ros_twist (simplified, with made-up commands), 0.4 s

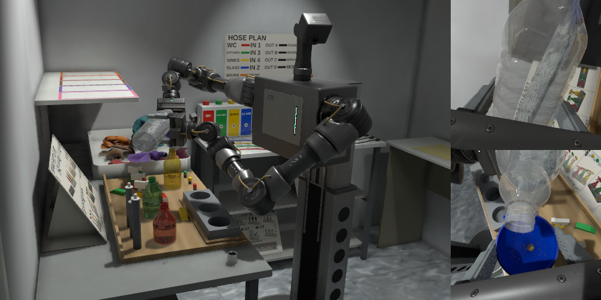R 392 -362 279, 29 58 -76, 89 -45 0, 83. L 519 -247 315, 74 -67 0, -10 -11 -99, 79. Base. Camera 1110 1188 695, -51 -81 -29, -85 53 2

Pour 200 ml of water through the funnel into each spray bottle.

right_twist: {linear: {x: -0.019, y: -0.021, z: 0.001}, angular: {x: 0.00, y: 0.01, z: 0.03}}
right_gripper: {position: 0.081}
left_twist: {linear: {x: -0.011, y: -0.026, z: -0.001}, angular: {x: 0.00, y: 0.00, z: -0.05}}
left_gripper: {position: 0.071}
cmd_vel: {linear: {x: 0.000, y: 0.000}, angular: {z: 0.000}}
